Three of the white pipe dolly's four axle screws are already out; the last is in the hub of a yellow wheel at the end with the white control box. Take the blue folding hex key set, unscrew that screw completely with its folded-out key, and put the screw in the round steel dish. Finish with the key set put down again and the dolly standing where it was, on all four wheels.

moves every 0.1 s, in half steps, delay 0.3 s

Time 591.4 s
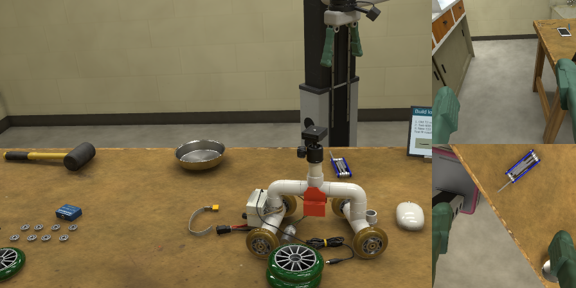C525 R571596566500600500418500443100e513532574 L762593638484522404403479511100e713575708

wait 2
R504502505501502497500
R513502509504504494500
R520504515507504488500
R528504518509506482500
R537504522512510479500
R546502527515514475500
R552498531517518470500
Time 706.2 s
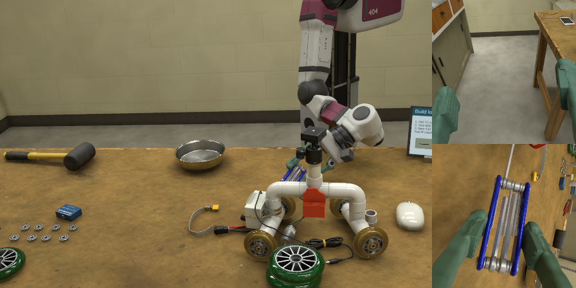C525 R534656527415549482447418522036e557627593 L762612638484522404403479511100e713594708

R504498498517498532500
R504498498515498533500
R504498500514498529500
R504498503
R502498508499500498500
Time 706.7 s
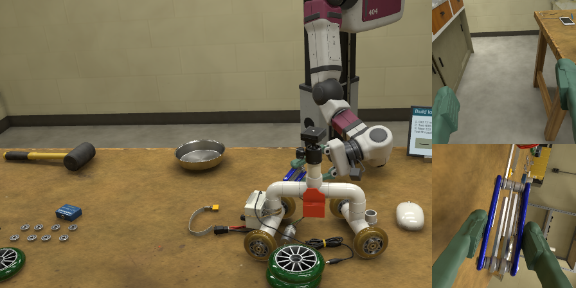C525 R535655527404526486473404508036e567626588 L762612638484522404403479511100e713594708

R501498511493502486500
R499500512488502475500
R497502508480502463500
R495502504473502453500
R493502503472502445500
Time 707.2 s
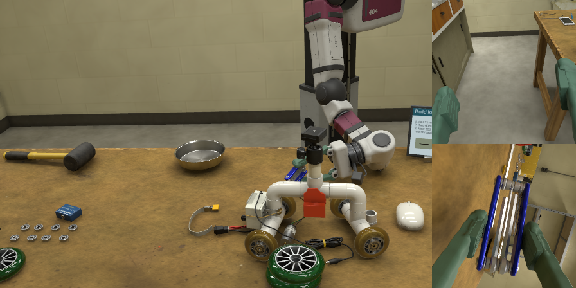C525 R536655528403521487478403505036e569626588 L762612638484522404403479511100e713594708

R493502503470502441500
R493502503471502439500
R492500502474500439500
R494500501474500439500
R494502501475500437500
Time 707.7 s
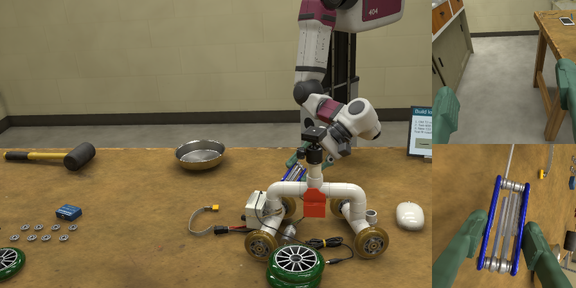C525 R534656529424561477435429528036e554627596 L762612638484522404403479511100e713594708

R495504503475500437500
R496504502475500437500
R496504502475500437500
R499504503474498435500
R499504503474498439500
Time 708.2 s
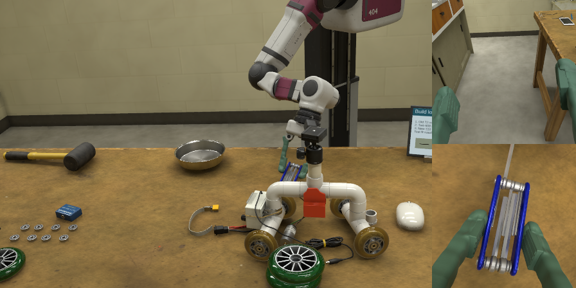C525 R532657530469586459409485538036e523614605 L762612638484521404403479511100e713594708

R496504502476500445500
R496502500479500457500
R496502497484500466500
R496502497489500476500
R495500498493500486500
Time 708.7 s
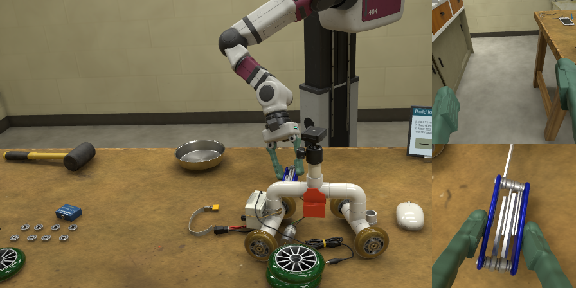C525 R532659531516579441417543535036e503590614 L762612638484521404403479511100e713594708

R496500497496500491500
R499500498495500494500
hold
hold
hold
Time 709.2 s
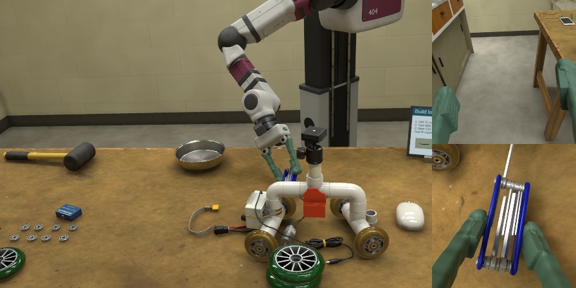C525 R531659530530570435426560531036e502589618 L762612638484522404403479511100e713594708

R497500499499500498500
R497502499498500496500
R497500499498500496500
R498500501
hold
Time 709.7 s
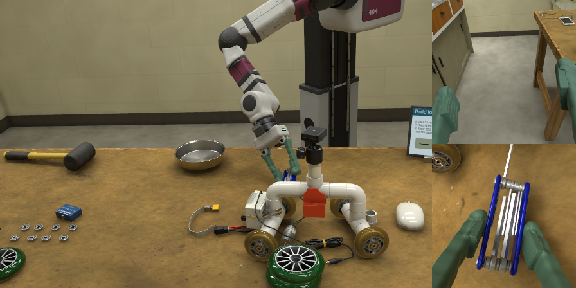C525 R531659530531569434427561530036e502590618 L762612638484522404403479511100e713594708

hold
R502500499499500498500
R502500499498500496500
R500500500498500496500
R500500500498500496500
R499500498498500496500
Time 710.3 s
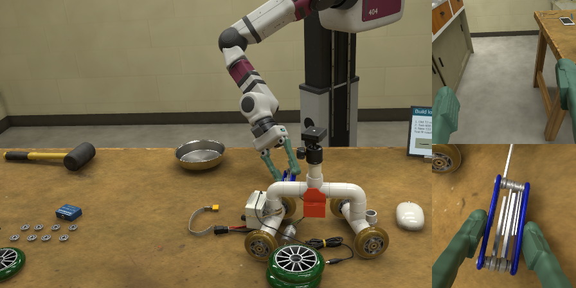C525 R531659530532568434428563530036e503591618 L762612638484522404403479511100e713594708

R499498498498500496500
R499498498498500496500
R498500496498500496500
hold
R500500500
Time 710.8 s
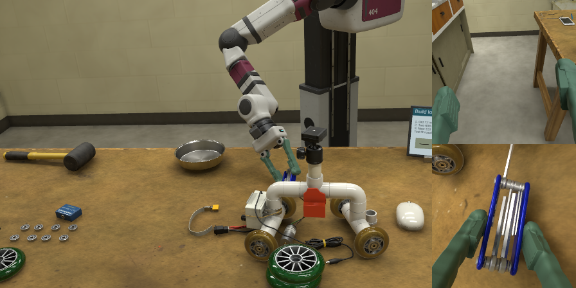C525 R531659530534566433430566529036e503591618 L762612638484522404403479511100e713594708

hold
hold
R500500500503502505500
R502500499505502515500
R502498499509500524500
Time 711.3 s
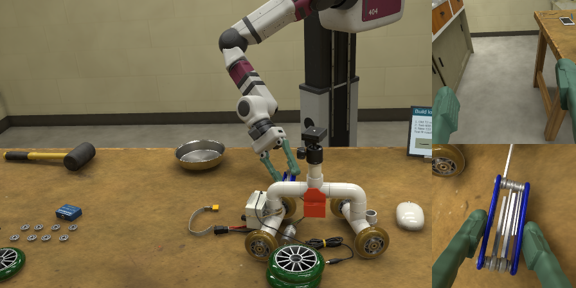C525 R531659529535565432431567528036e503591618 L762612638484522404403479511100e713594708

R502496499512500530500
R502494499514500533500
R502494499514500533500
R502494499514498533500
R502494499514498533500
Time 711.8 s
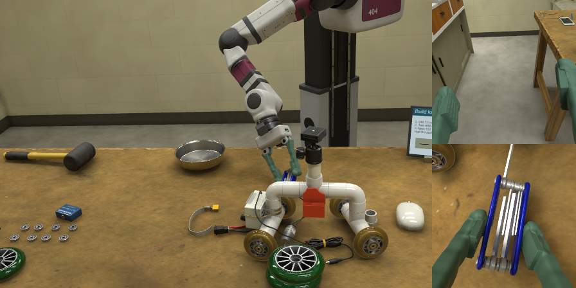C525 R531659529523574436421552533036e503591617 L762612638484522404403479511100e713594708

R502496499514498533500
R502496499514500533500
R502496499514500535500
R504496498514500535500
R504496498514500533500
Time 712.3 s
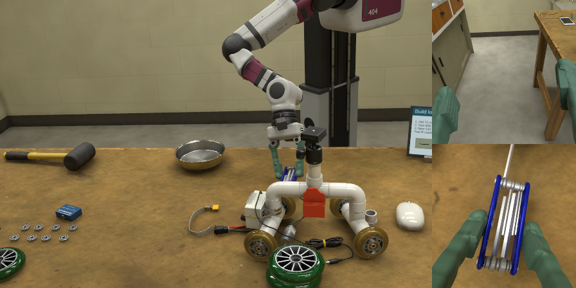C525 R531658529497585447410520538036e506595611 L762612638484522404403479511100e713594708

R504496498514498533500
R502496499514498535500
R504498498514500535500
R504498498512500534500
R504498498512500534500
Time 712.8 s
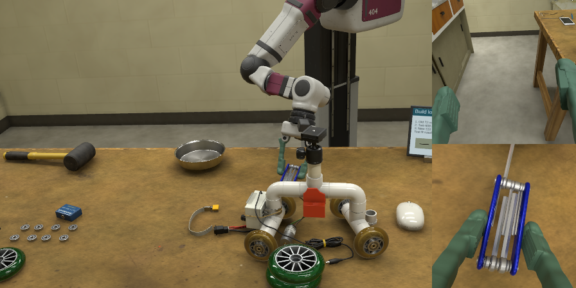C525 R532657528469586458409485538036e519610605 L762612638484522404403479511100e713594708

R504498498514500535500
R504498500514500535500
R504498500514498533500
R504498500514498533500
R504498498514500533500
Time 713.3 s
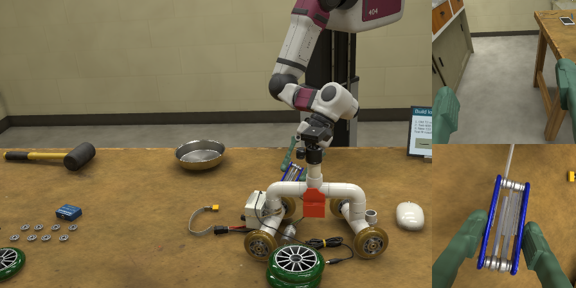C525 R532656528442575469419452534036e539623599 L762612638484522404403479511100e713594708

R504500498514500533500
R504498498514500535500
R504498498515498533500
R504496498517498532500
R504496500517498532500
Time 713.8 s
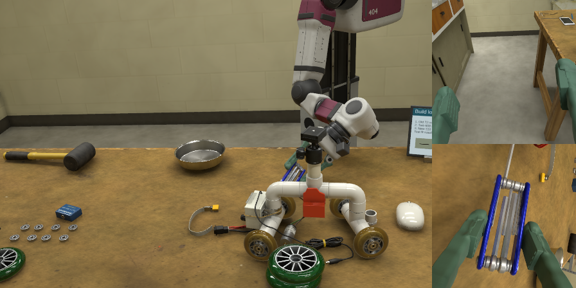C525 R533656528420556478440425526036e554627595 L762612638484522404403479511100e713594708

R504496500517500532500
R504498498517500532500
R504498498517498532500
R504500500514498529500
R502500504
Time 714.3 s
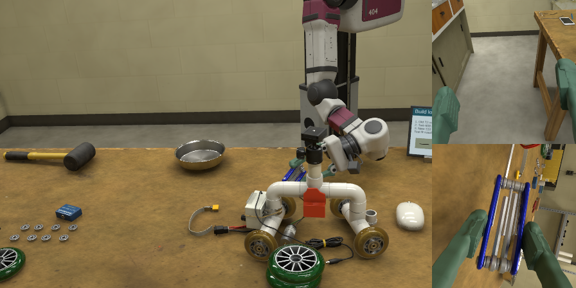C525 R534655528407534484464408513036e565627591 L762612638484522404403479511100e713594708

R502498508499500498500
R501498511493500486500
R500500509488500475500
R496502506480502463500
R495502504475502452500
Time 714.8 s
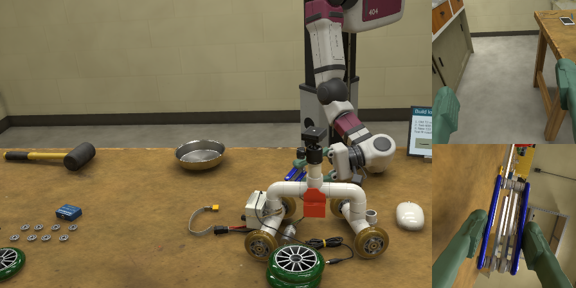C525 R535655528402514486485401503036e570626588 L762612638484522404403479511100e713594708

R493502503472502445500
R493502503470502441500
R493502503472502440500
R492500502474500439500
R494500501473500438500
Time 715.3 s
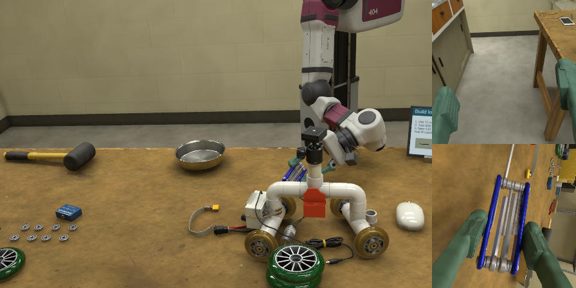C525 R535656530415549480448417521036e558628596 L762612638484522404403479511100e713594708

R494502501473500438500
R495504503475500437500
R495504504475498437500
R497504504475498437500
R498504501475500437500
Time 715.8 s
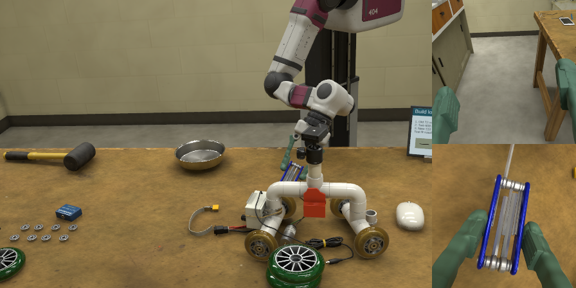C525 R533656530449579465415461536036e530619604 L762612638484521404403479511100e713594708

R498504501475500439500
R496504502476500445500
R496504500479500457500
R495502498485500467500
R496502497490500478500
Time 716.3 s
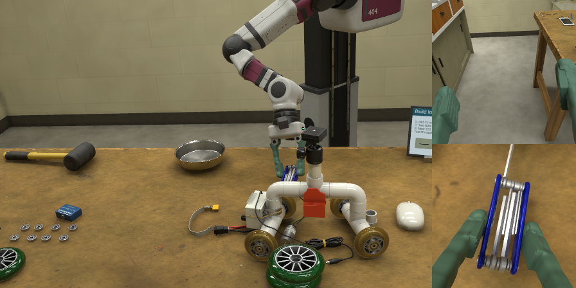C525 R532658531504583444412529537036e504593614 L762612638484521404403479511100e713594708

R496502497493500486500
R496500497493500490500
R497500499495500494500
R500500500498500496500
R500500500
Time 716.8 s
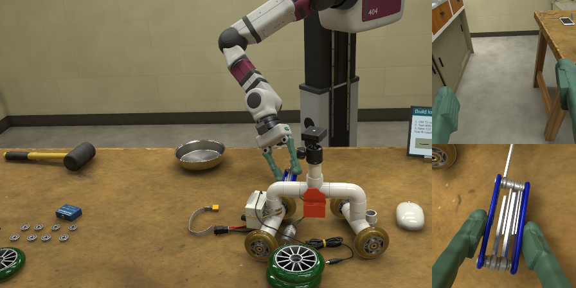C525 R531659530527571435425557532036e503590619 L762612638484522404403479511100e713594708

hold
hold
R501500497499500498500
R501500497498500496500
R501500497498500496500
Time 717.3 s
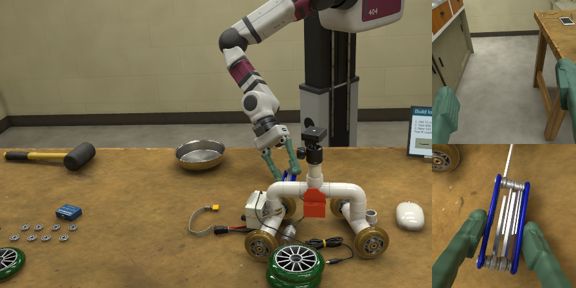C525 R531659530529569434427561531036e503591619 L762612638484522404403479511100e713594708

hold
hold
R500498500499500498500
R500498500498500496500
R498500501498500496500
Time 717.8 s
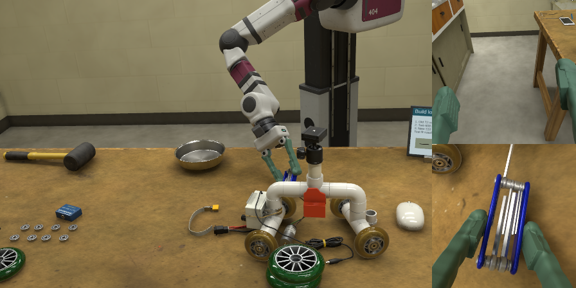C525 R531659530531568433428563530036e503591619 L762612638484522404403479511100e713594708

R498500501498500496500
R499500498498500496500
R499500498498500496500
R499500498498500496500
R499500498498500496500
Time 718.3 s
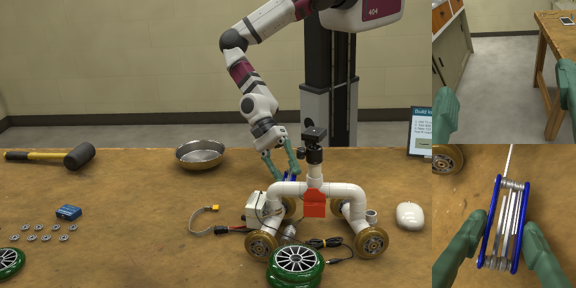C525 R531659530533566433430565529036e503591619 L762612638484522404403479511100e713594708

hold
hold
R500498500503500507500
R499496498507500514500
R501496497511500524500
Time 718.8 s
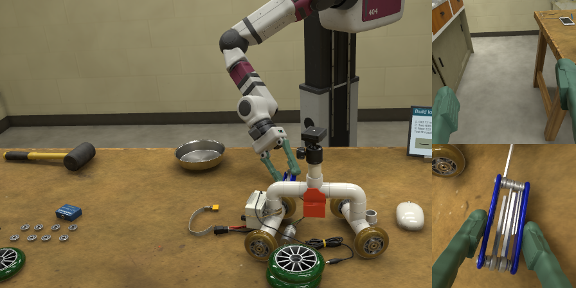C525 R531659529535564432432567529036e503592619 L762612638484522404403479511100e713594708

R502496499512500530500
R502494499514500533500
R502494499514498533500
R502494499514498533500
R502494499514498533500
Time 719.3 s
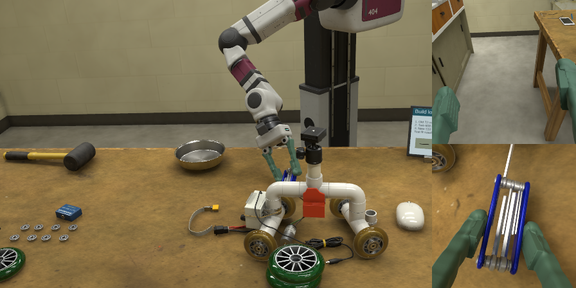C525 R531659529522574437422552533036e503590617 L762612638484522404403479511100e713594708

R502494499514500533500
R504496498514500533500
R504496498514498533500
R504496498514498533500
R504496498512500534500
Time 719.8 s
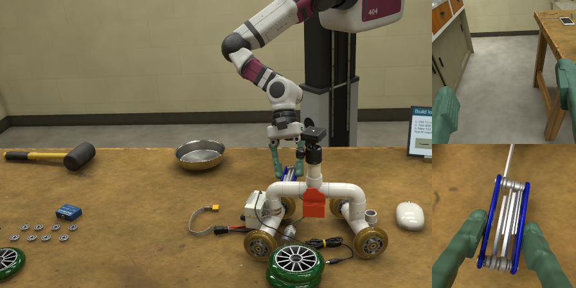C525 R531657529496585448410520538036e505594610 L762612638484522404403479511100e713594708

R504498498513500536500
R504498498514498535500
R504496498514498533500
R504498498514500533500
R504498498514500535500
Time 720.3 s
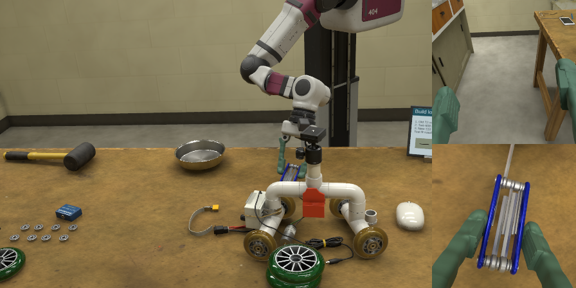C525 R532657529468586459409485539036e519610605 L762612638484522404403479511100e713594708

R504498498514500535500
R505498497514500533500
R505500497514498533500
R504500498514498535500
R504500498514498533500
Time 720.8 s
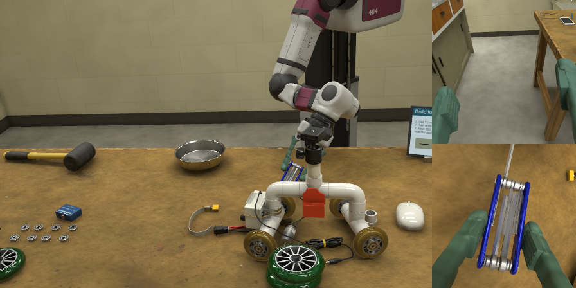C525 R533656528442576470419452534036e539623599 L762612638484522404403479511100e713594708

R504498498514500533500
R504498498515500533500
R504498498515500533500
R504498498515498533500
R504496498517498532500
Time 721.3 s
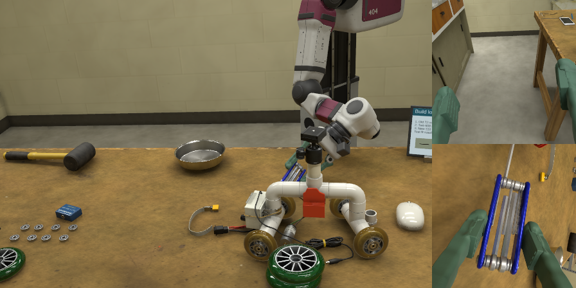C525 R534656528420556479440424526036e555627595 L762612638484522404403479511100e713594708

R504496498517498532500
R504496498517498532500
R504498498517498532500
R504500500514498529500
R504500505
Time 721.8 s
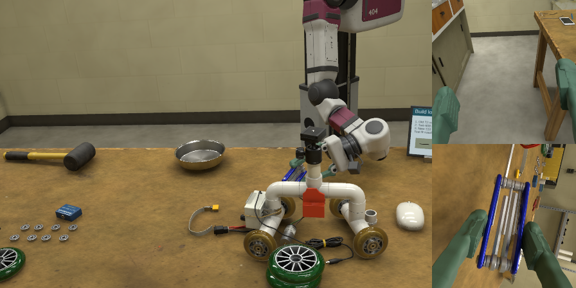C525 R535655527406531486467406512036e565626590 L762612638484522404403479511100e713594708

R502498508499500498500
R501498511493500486500
R500500509488502475500
R496500506480502463500
R494502505473502453500
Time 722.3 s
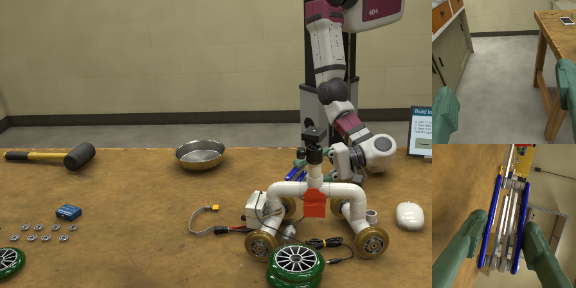C525 R536655528402515486484401503036e570626587 L762612638484522404403479511100e713594708

R494504505470502446500
R493502503470502441500
R493500503474502439500
R492500502474500439500
R494500501473500438500
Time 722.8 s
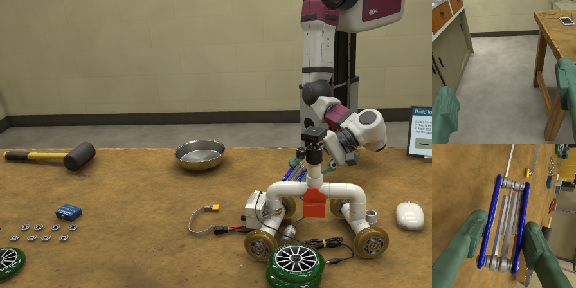C525 R535656530415548481448417521036e559628595 L762612638484522404403479511100e713594708

R494502501473500438500
R495502503475500437500
R495504503475500437500
R497506504475500437500
R498504501473500438500
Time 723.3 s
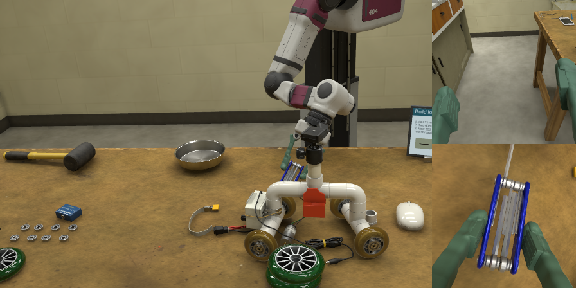C525 R533656530454581464413467537036e530619603 L762612638484521404403479511100e713594708

R498504501474498439500
R496504502476498445500
R496502500480500454500
R495502498484500466500
R496502495488500479500
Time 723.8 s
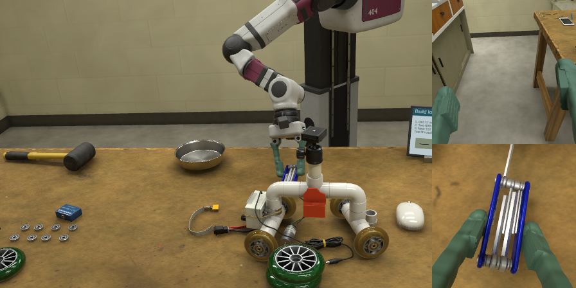C525 R532658531504583445412528537036e504593613 L762612638484521404403479511100e713594708

R496500497492500488500
R498500496496500491500
R499502498496500491500
hold
hold
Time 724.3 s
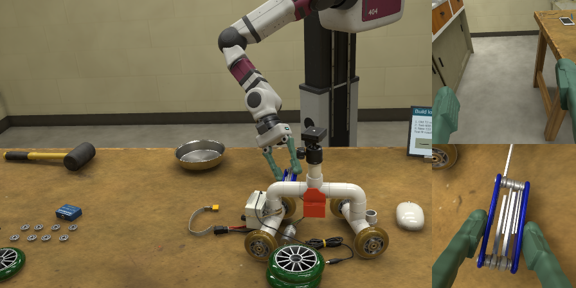C525 R531659530527571435424557532036e502590618 L762612638484522404403479511100e713594708

hold
R498498501498500496500
R497498499497500493500
R497500499497500493500
R499500498497500495500
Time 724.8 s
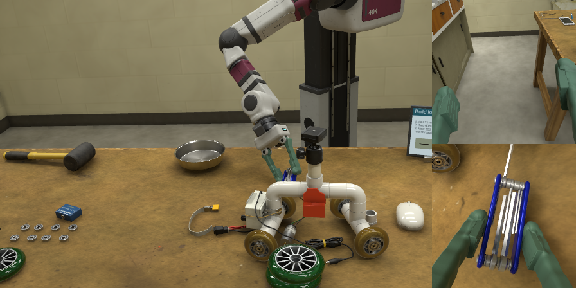C525 R531659530530569434427561531036e503591619 L762612638484522404403479511100e713594708

R499500498498500496500
R498500496498500496500
R498500496498500496500
R498502496498502496500
hold
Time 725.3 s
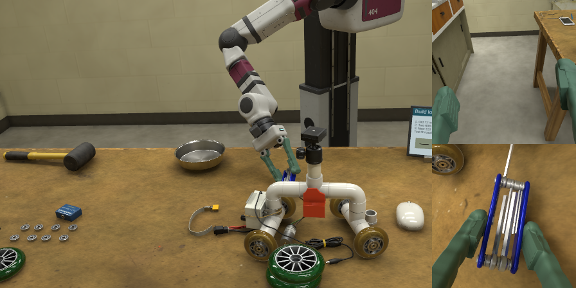C525 R531659530533566433430565529036e503591619 L762612638484522404403479511100e713594708

hold
hold
R502502499501500506500
R503502501504500514500
R504498503508500523500
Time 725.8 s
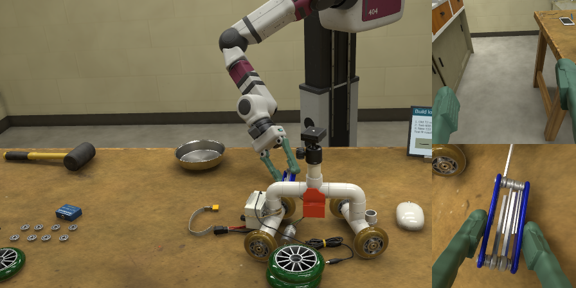C525 R531659530535564432432567529036e503591619 L762612639484522404403479511100e713594708

R503494505511500528500
hold
R501498502500500500500
R500500500497500493500
R497502499495500489500
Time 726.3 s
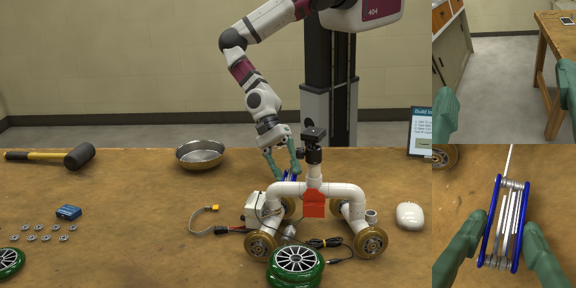C525 R531659530524573436422554532036e503590618 L762612638484522404403479511100e713594708

R499502498495500489500
R499500498497500493500
R500500500498500496500
R500498500499500498500
hold
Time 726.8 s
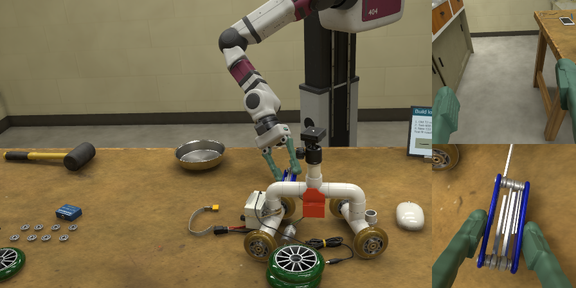C525 R531659530528570434425559531036e503591619 L762612638484522404403479511100e713594708

R500500500
hold
hold
R500500500498500496500
R499500498497500493500
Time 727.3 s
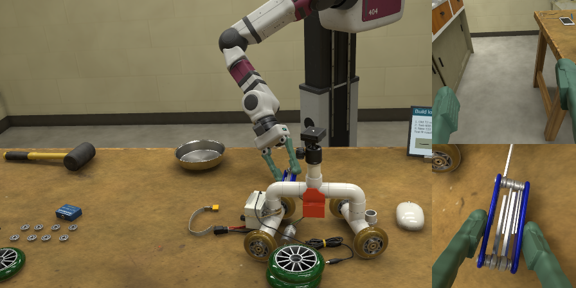C525 R531659530529569434427560531036e503591619 L762612638484522404403479511100e713594708

R499500498497500493500
R497500499497500495500
R499500498498500496500
R499500498498500496500
R499500498498500496500
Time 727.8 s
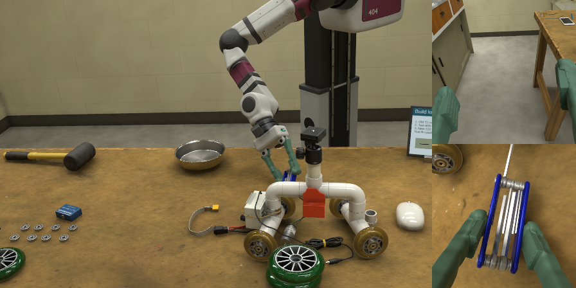C525 R531659530531567433429563530036e503592620 L762612638484522404403479511100e713594708

R498500496498500496500
hold
hold
hold
R500500500503500507500
